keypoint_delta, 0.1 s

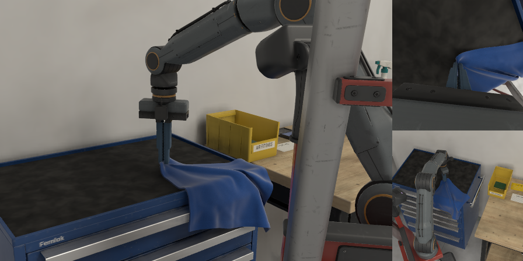R -80 409 1164, 0 100 0, 99 0 -13, 4. Camera 508, 1 27 96, 100 -2 0

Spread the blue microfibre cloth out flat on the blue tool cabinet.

R458501505503500501494500502
